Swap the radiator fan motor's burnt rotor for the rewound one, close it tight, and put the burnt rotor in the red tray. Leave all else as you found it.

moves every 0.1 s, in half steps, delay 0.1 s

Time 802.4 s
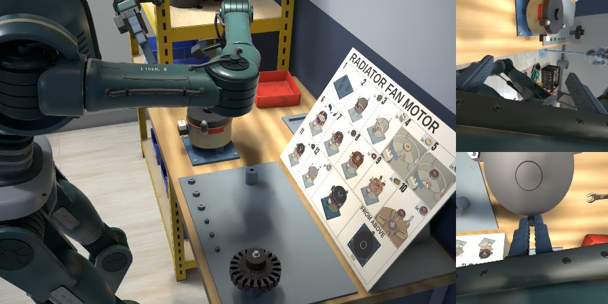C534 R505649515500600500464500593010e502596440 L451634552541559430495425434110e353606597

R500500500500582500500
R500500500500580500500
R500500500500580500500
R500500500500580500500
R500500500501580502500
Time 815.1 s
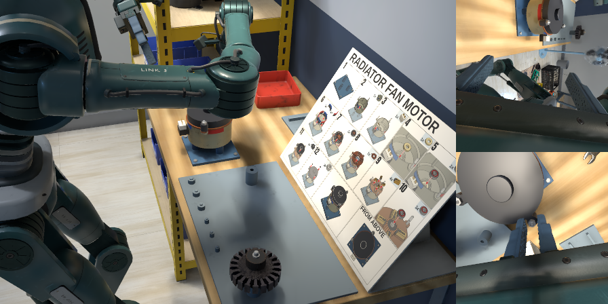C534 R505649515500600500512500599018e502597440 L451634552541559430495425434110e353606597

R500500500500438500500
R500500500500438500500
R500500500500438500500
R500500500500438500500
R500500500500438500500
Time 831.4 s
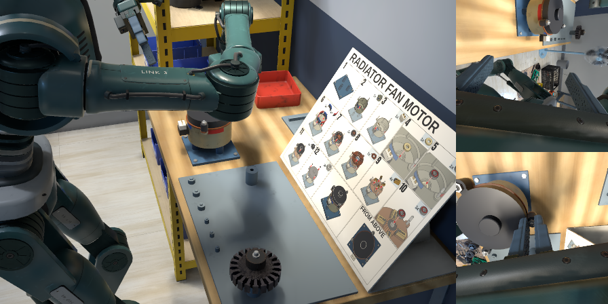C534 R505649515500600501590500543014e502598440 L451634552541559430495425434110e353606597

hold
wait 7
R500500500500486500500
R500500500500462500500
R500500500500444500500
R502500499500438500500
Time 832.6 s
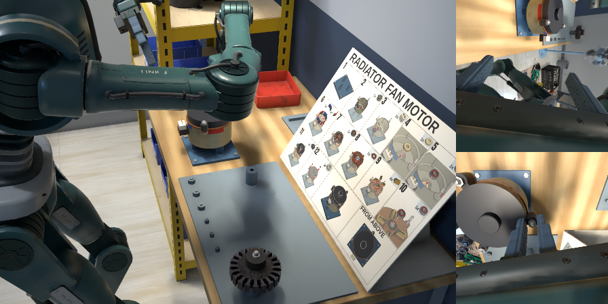C534 R505649515500600501584500554017e502598440 L451634552541559430495425434110e353606597

R502500499500438500500
R500500500500438500500
R500500500500438500500
R500500500500438500500
R500500500500438500500
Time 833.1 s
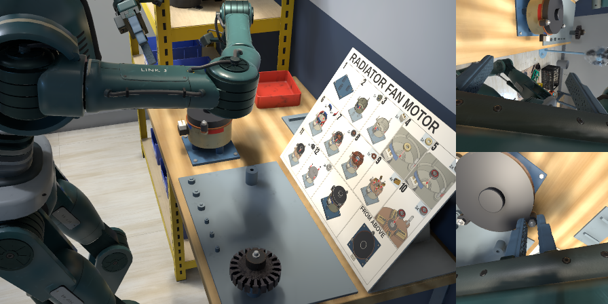C534 R505649515500600500541500591017e502597440 L451634552541559430495425434110e353606597

R500500500500438500500
R500500500500438500500
R500500500500438500500
R500500500500438500500
R500500500500438500500
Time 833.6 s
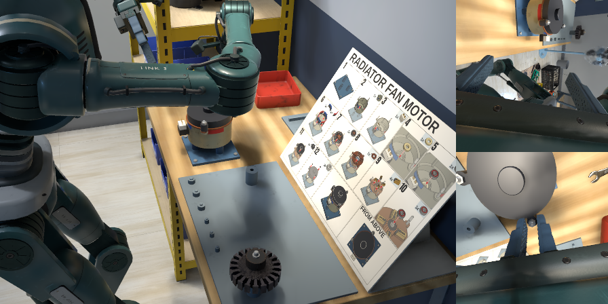C534 R505649515499600500484500599017e502596440 L451634552541559430495425434110e353606597

R500500500500438500500
R500500500500438500500
R500500500500436500500
R500498500501436502500
R500498500501438502500
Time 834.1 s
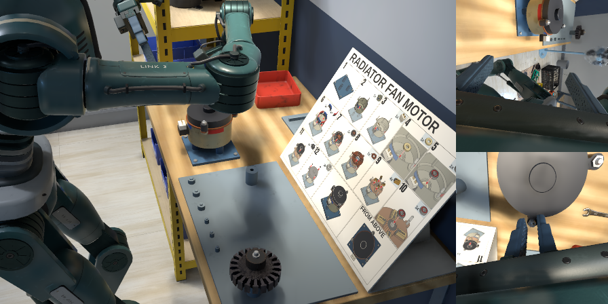C534 R505649515500600499432500573017e502595440 L451634552541559430495425434110e353606597

R500500500502440499500
R500502500502438499500
R500500500500438500500
R500500500500438500500
R500500500500438500500
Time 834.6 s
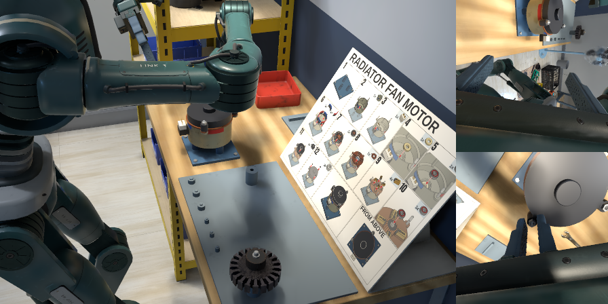C534 R505649515500600500403500524017e502594439 L451634552541559430495425434110e353606597

R500500500500438500500
R500500500500438500500
R500500500500438500500
R500500500500452500500
R500500500500476500500
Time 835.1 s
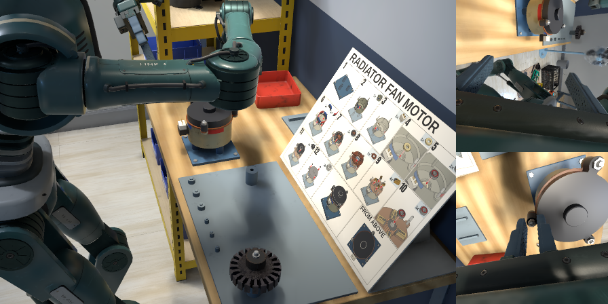C534 R505649515500600500406500467017e502593440 L451634552541559430495425434110e353606597

hold
hold
hold
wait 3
R500500500500500500495
hold
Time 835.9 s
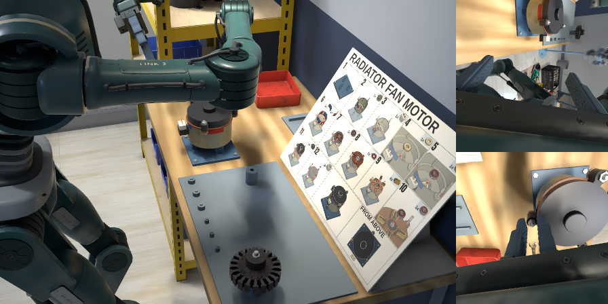C534 R505649515500600500410500457017e502593440 L451634552541559430495425434110e353606597

R500500500500500500496
R500500500500500500497
R498500501500500500497
hold
hold
hold
R500500500
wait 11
R500500500500518500500
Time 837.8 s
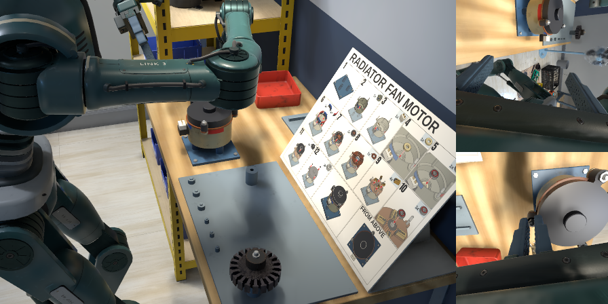C534 R505649515500600500410500457010e502593440 L451634552541559430495425434110e353606597

R500500500500550500500
R500500500500574500500
R500500500500580500500
R500500500500580500500
R500500500500580500500
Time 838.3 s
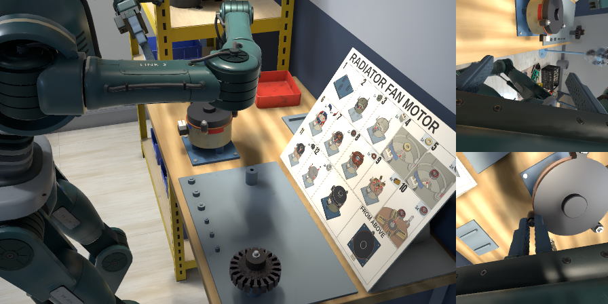C534 R505649515500600500400500502010e502594440 L451634552541559430495425434110e353606597

R500500500500580500500
R500500500500580500500
R500500500500580500500
R500500500500580500500
R500500500500580500500
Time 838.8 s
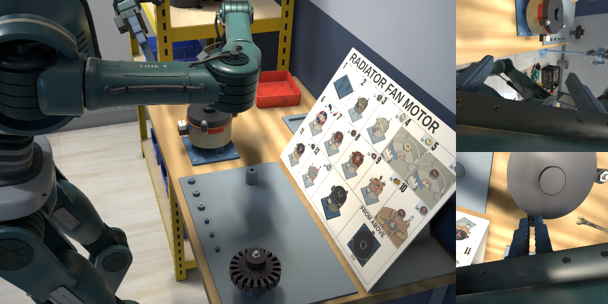C534 R505649515500600500428500570010e502595439 L451634552541559430495425434110e353606597

R500500500500580500500
R500500500500580500500
R500500500500580500500
R500500500500580500500
R500500500500580500500
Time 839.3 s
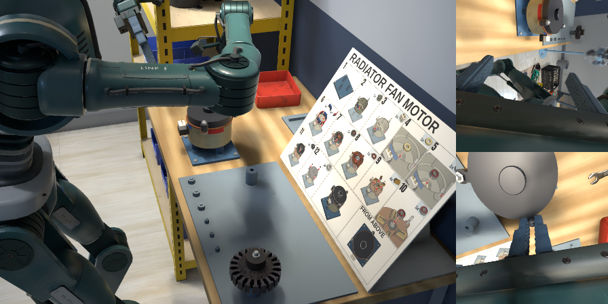C534 R505649515500600501494499600010e502596439 L451634552541559430495425434110e353606597

R500500500500580500500
R498500501500580500500
R498500501500580500500
R498500501501580502500
R500500500501580502500
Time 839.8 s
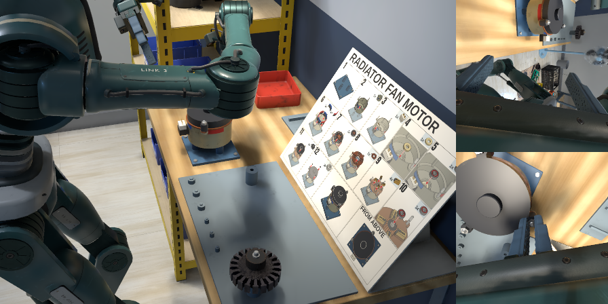C534 R505649515500600500564499577010e502597439 L451634552541559430495425434110e353606597

R500500500500562500500
R500500500500532500500
hold
hold
R500500500500500500507
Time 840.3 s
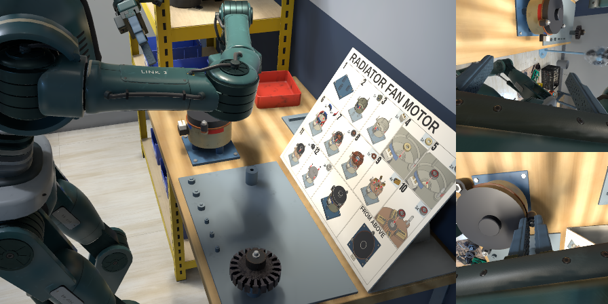C534 R505649515500600501591499542010e502598439 L451634552541559430495425434110e353606597

hold
hold
hold
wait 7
R500500500500486500500
R500500500500462500500
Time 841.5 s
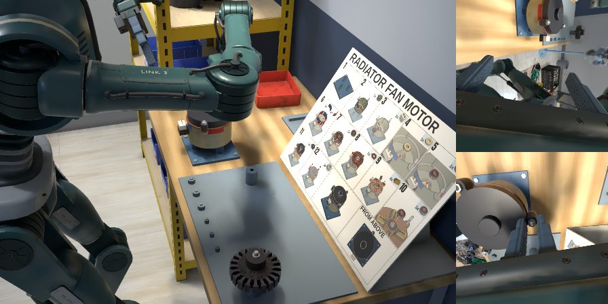C534 R505649515500600501591499542017e502598439 L451634552541559430495425434110e353606597

R500500500500444500500
R500500500500438500500
R500500500500438500500
R500500500500438500500
R500500500500438500500
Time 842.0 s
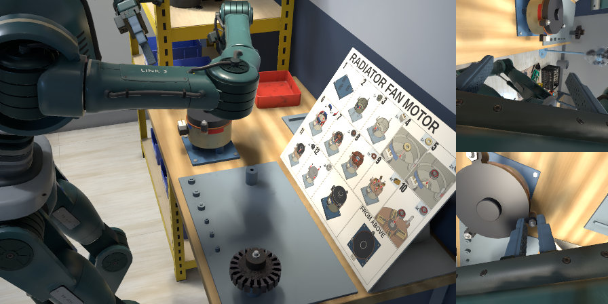C534 R505649515500600501561499579017e502597439 L451634552541559430495425434110e353606597

R501500502500438500500
R501500502500438500500
R500500500500438500500
R499500498500438500500
R499500498500438500500
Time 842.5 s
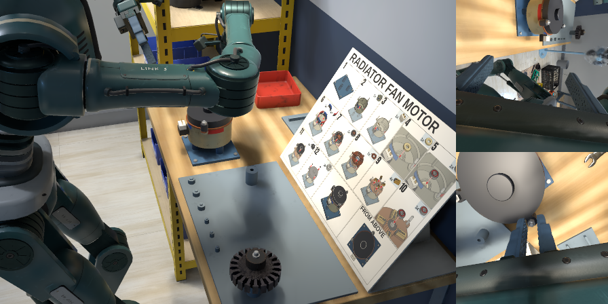C534 R505649515499600501507500600017e502596440 L451634552541559430495425434110e353606597

R500500500500438500500
R500500500500438500500
R500500500502438499500
R500500500502438499500
R500500500500438500500
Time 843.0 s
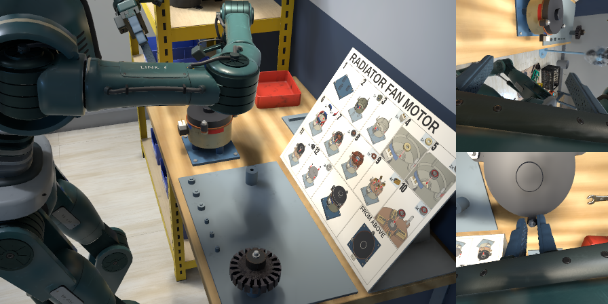C534 R505649515499600500451499587017e502595439 L451634552541559430495425434110e353606597

R500500500500438500500
R500498500500438500500
R500498500500438500500
R500500500500438500500
R500502500500440500500
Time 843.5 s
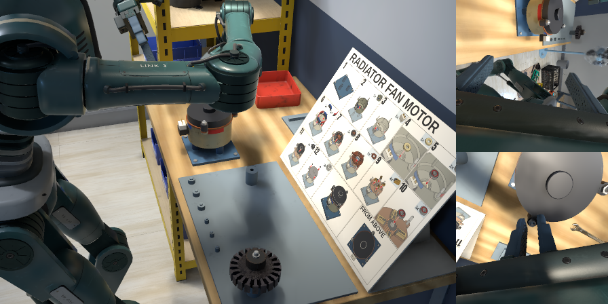C534 R505649515499600500411499546017e502594439 L451634552541559430495425434110e353606597

R500500500500440500500
R500500500500438500500
R500500500500436500500
R500500500500438500500
R500500500500438500500
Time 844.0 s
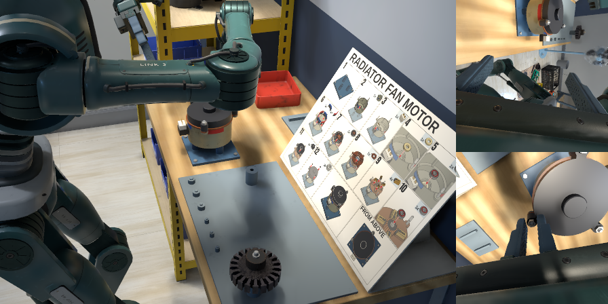C534 R505649515499600500401499489017e502593440 L451634552541559430495425434110e353606597

R500500500500452500500
R500500500500478500500
R500500500500494500500
hold
hold
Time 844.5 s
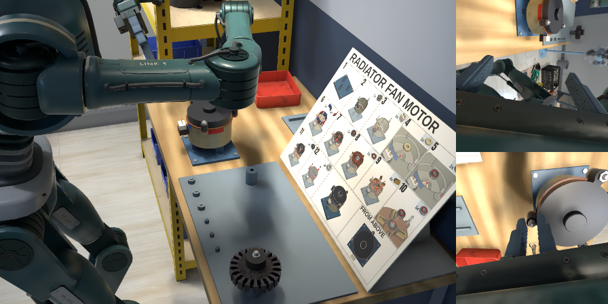C534 R505649515500600500410499457017e502593440 L451634552541559430495425434110e353606597

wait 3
R501500502500500500495
hold
R500500500500500500496
R499500498500500500497
R500500500
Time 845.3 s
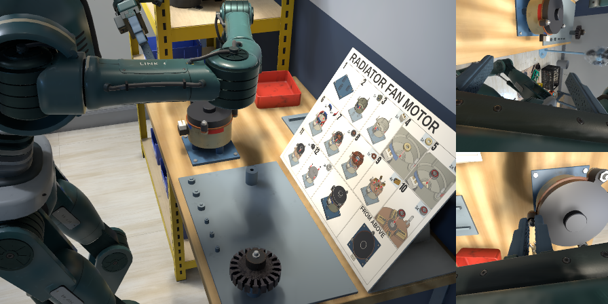C534 R505649515500600500410499457010e502593440 L451634552541559430495425434110e353606597

R500500500500500500497
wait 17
R500500500500518500500
R500500500500550500500
R500500500500572500500
R500500500500580500500
R500500500500580500500
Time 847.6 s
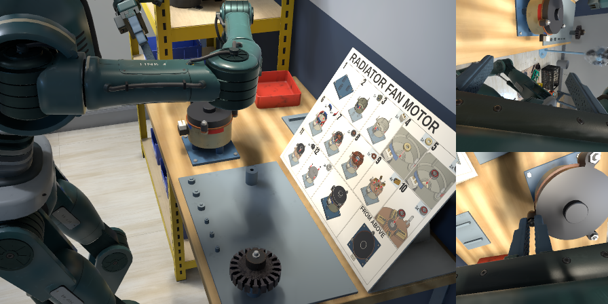C534 R505649515500600500401500488010e502593440 L451634552541559430495425434110e353606597

R500500500500580500500
R500500500500580500500
R500500500500580500500
R500500500500580500500
R500500500500580500500
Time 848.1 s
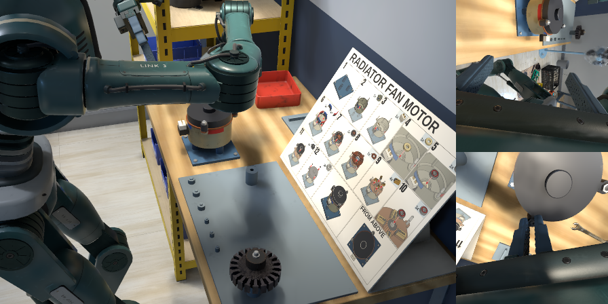C534 R505649515500600500419500559010e502594439 L451634552541559430495425434110e353606597

R500500500501580502500
R500500500501580502500
R500500500500580500500
R500500500500580500500
R500500500500580500500
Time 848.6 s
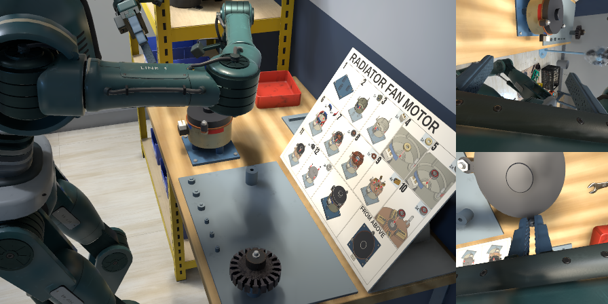C534 R505649515499600501480499598010e502596439 L451634552541559430495425434110e353606597

R500500500498580501500
R500500500498580501500
R500500500500580500500
R500500500500580500500
R500500500500580500500
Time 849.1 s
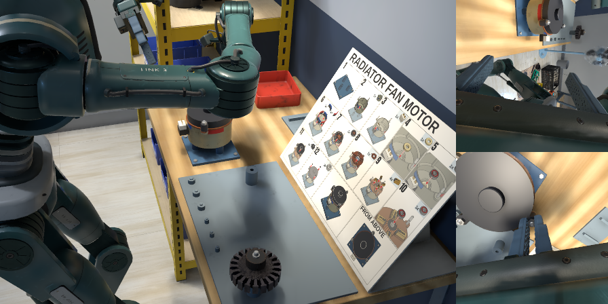C534 R505649515500600501552499586010e502597439 L451634552541559430495425434110e353606597

R500500500500582500500
R500500500500562500500
R500500500500530500500
hold
hold
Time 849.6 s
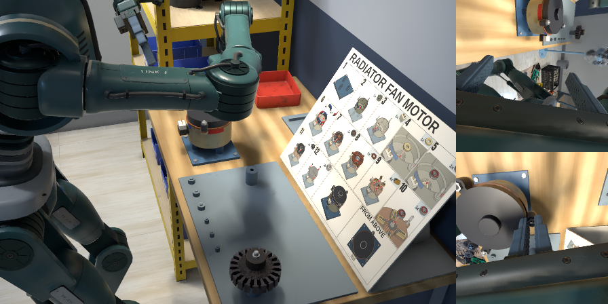C534 R505649515500600501590499543010e502598439 L451634552541559430495425434110e353606597

R500500500500500500507
hold
hold
hold
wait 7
R500500500500460500505
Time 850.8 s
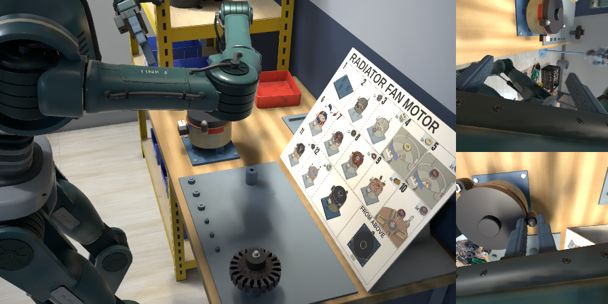C534 R505649515500600501591499542017e502598439 L451634552541559430495425434110e353606597

R500500500500422500500
R502500499500408500500
R502500499500406500497
R500500500500406500500
R500500500500406500500
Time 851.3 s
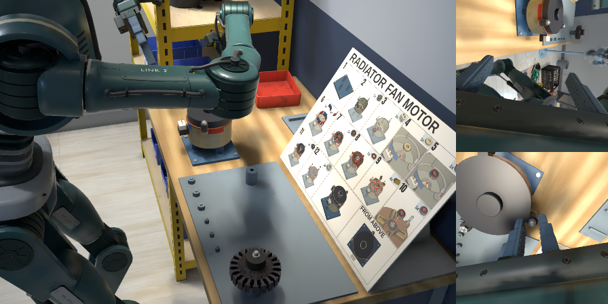C534 R505649515500600501549499587019e502597439 L451634552541559430495425434110e353606597

R500500500500406500500
R500500500500406500500
R500500500500406500500
R500500500500406500500
R500500500500408500500
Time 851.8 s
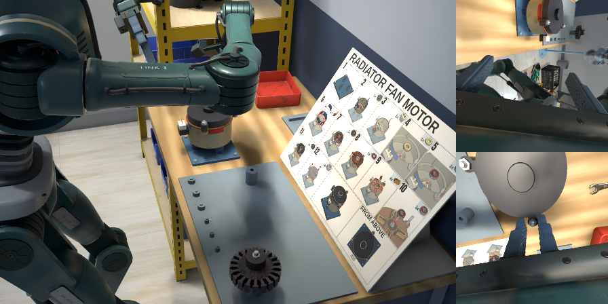C534 R505649515499600500464500593019e502595439 L451634552541559430495425434110e353606597

R498500501500408500500
R498500501500408500500
R500500500500406500500
R500500500501406502500
R500500500501406502500
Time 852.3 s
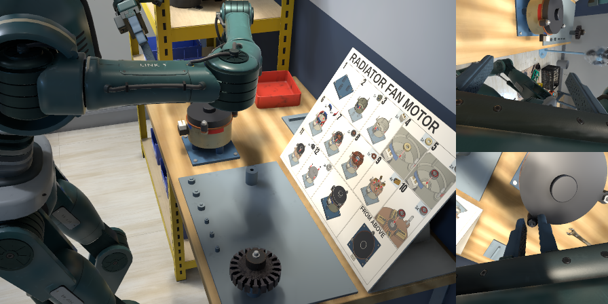C534 R505649515499600499406500533019e502594440 L451634552541559430495425434110e353606597

R502500499500406500500
R502500499500414500500
R500500500500446500500
R500500500500478500500
hold
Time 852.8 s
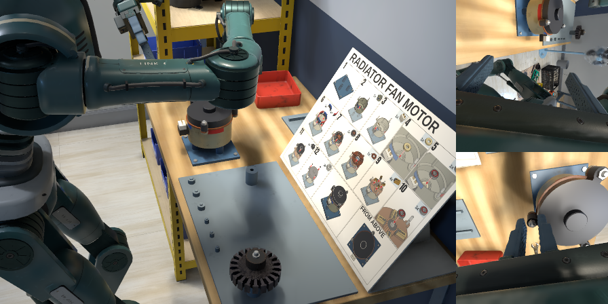C534 R505649514499600499409499459019e502593440 L451634552541559430495425434110e353606597

hold
R500500500500502500482
hold
hold
hold
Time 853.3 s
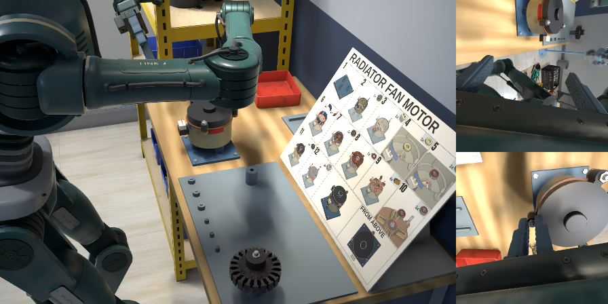C534 R505649514499600499409499458010e502593440 L451634552541559430495425434110e353606597

hold
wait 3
R500500500500524500500
R500500500500548500500
R500500500500558500500
R500500500500558500500
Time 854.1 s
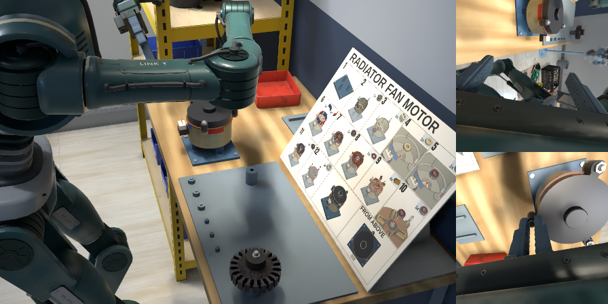C534 R505649514499600499404499474009e502593440 L451634552541559430495425434110e353606597

R501500502500558500500
R501500502500558500500
R501500502500558500500
R501500502500558500500
R501500502500558500500
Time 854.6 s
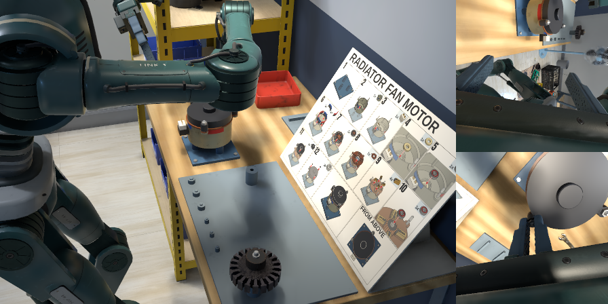C534 R505649515499600500404499528009e502594440 L451634552541559430495425434110e353606597

R500500500500560500500
R500500500500560500500
R500500500500558500500
R500500500500558500500
R502500499500558500500
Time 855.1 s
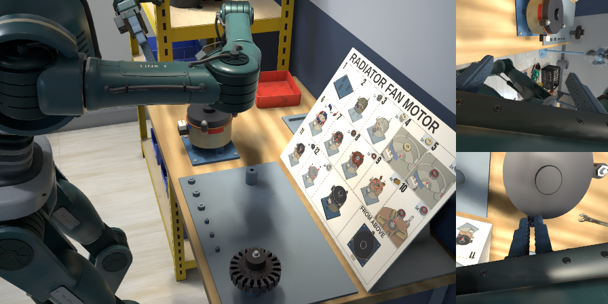C534 R505649515499600500432499573009e502595439 L451634552541559430495425434110e353606597

R502500499500558500500
R502500499500556500500
R502500499500536500500
hold
hold
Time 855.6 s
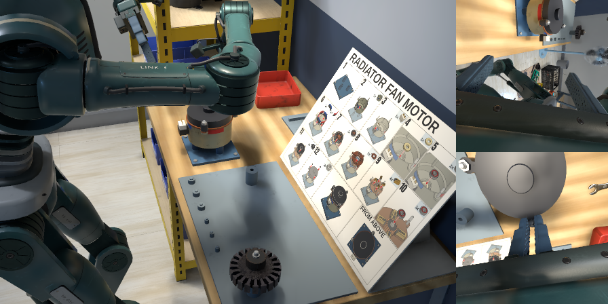C534 R505649515499600501473499596009e502595439 L451634552541559430495425434110e353606597

R502500499500508500500
R502500499500518500500
R502500499500524500500
R502500499500522500500
R502500499500514500500
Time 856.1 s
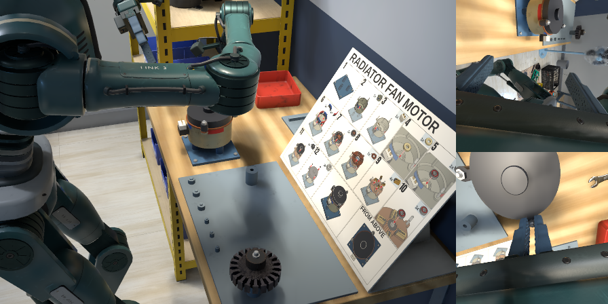C534 R505649515499600501485499599009e502595439 L451634552541559430495425434110e353606597

hold
hold
R502500499500508500500
R502500499500518500500
R502500499500524500500
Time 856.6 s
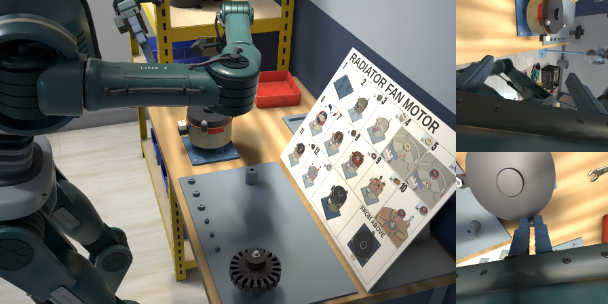C534 R505649515499600501494499600009e502596439 L451634552541559430495425434110e353606597

R502500499500522500500
R502500499500514500500
hold
hold
R502500499499508498500
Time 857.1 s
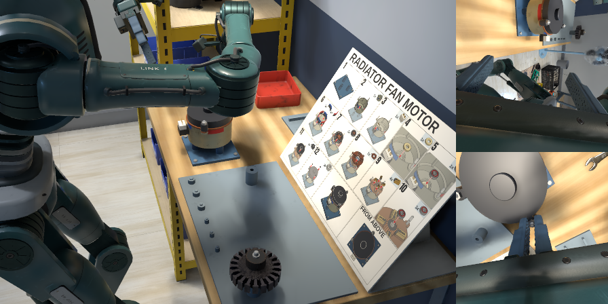C534 R505649515499600501509499600009e502596439 L451634552541559430495425434110e353606597

R502500499499518498500
R502500499500522500500
R502500499500522500500
R502500499500514500500
hold
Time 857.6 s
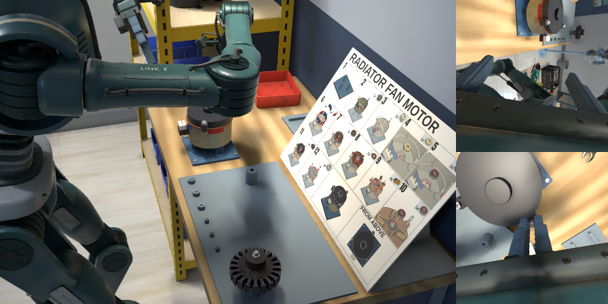C534 R505649515499600501524499597009e502596439 L451634552541559430495425434110e353606597

hold
R502500499500510500500
R502500499500520500500
R502500499499522498500
R502500499500522500500
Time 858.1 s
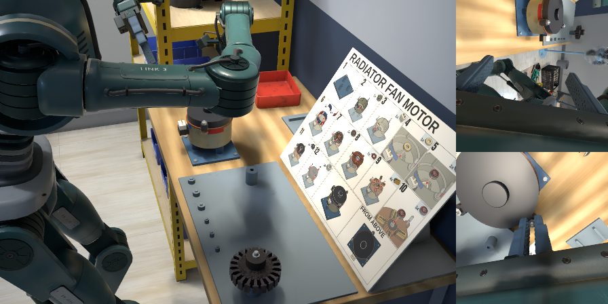C534 R505649515499600501533499595009e502596439 L451634552541559430495425434110e353606597

R502500499500514500500
hold
hold
R502498499500510500500
R502498499500518500500
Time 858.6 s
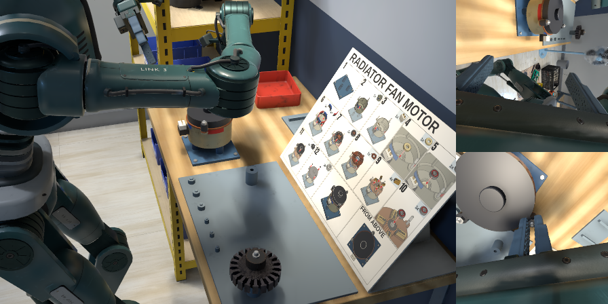C534 R505649515500600501542499591009e502596439 L451634552541559430495425434110e353606597

R502498499499522498500
R502498499499522498500
R502498499500514500500
hold
hold
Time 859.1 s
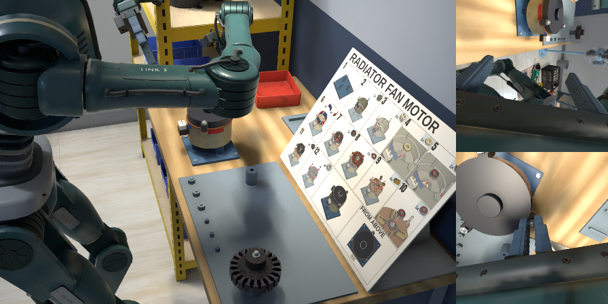C534 R505649515500600501557499582009e502597439 L451634552541559430495425434110e353606597

R502498499500510500500
R502498499500520500500
R502498499500522500500
R502498499499520498500
R502498499499514498500
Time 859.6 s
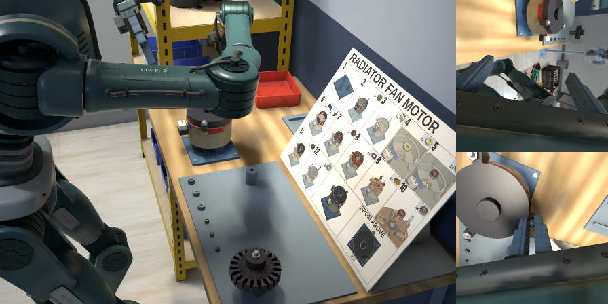C534 R505649515500600501566499575009e502597439 L451634552541559430495425434110e353606597

hold
hold
R502498499500510500500
R502498496500520500500
R500500497500522500500
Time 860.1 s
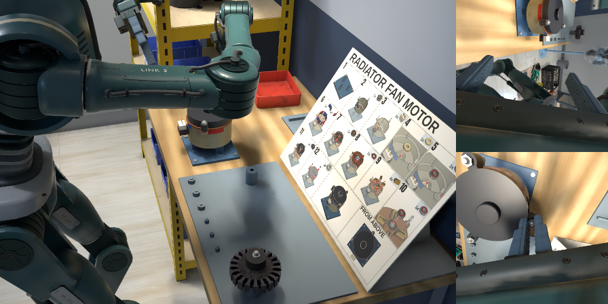C534 R505649515500600501573500569009e502597439 L451634552541559430495425434110e353606597

R502500499500522500500
hold
hold
hold
R500500497500510500500
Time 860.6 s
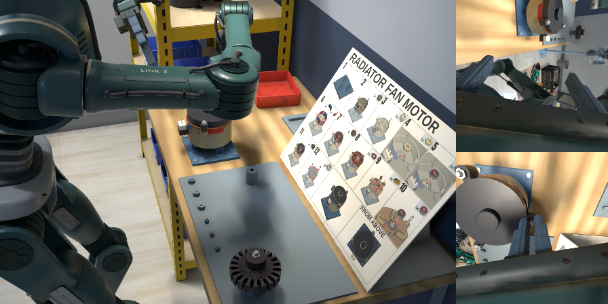C534 R505649515500600501582500558009e502597439 L451634552541559430495425434110e353606597

R500500497499520498500
R500500497499524498500
R500498497500522500500
R500498497500514500500
hold
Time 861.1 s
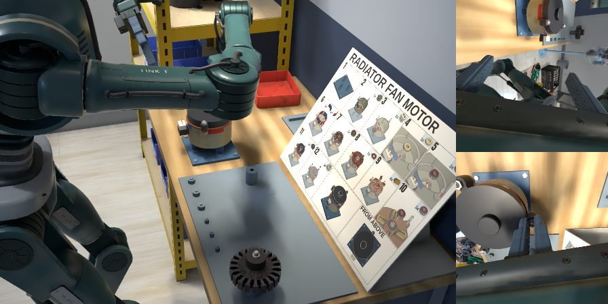C534 R505649515500600501590499545009e502598439 L451634552541559430495425434110e353606597

hold
R500500500500500500500
hold
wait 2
R499500498500500500514
R499500498500500500509
